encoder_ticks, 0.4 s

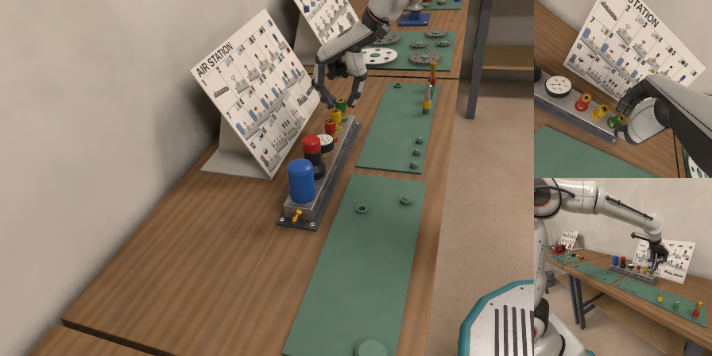R joints 21 9 92 2 52 -42, 664 -170 91, -1 -1 -100, 100 -2 -1, 28, tips 21 41 176, 34 91 178, 9 91 178, -14 55 90, -31 57 81. Torso joints 249. Base. Camera 396 801 598, 38 -72 -58, -92 -37 -13
2292,2156,3094,2076,2642,1567,28,21,41,176,34,91,178,9,91,178,-14,55,90,-31,57,81,249,0,0,2048

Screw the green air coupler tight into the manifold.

2354,2246,2977,2200,2875,1078,28,21,41,176,34,91,178,9,92,178,-14,56,93,-30,56,83,249,0,0,2048
